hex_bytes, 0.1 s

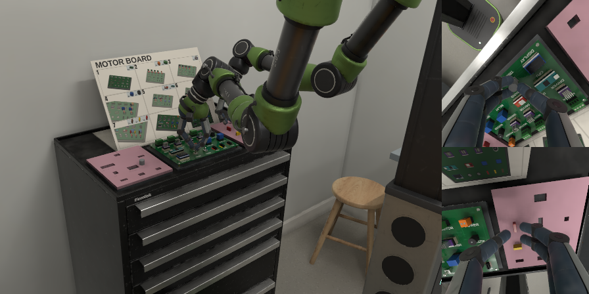R 47 535 1370, 3 100 2, 79 -3 61, 14, tips 0 -16 145, 12 15 147, -12 15 147. L -62 536 1159, 4 100 -1, -98 4 18, 5, tips 0 11 145, 12 -11 146, -12 -10 146. Base. Camera 593, 1 43 91, 100 -3 0

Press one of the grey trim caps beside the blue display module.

800800800800800800E2F800800800800800800800800800800800800800800800FFF800800800800800800800800800800800800
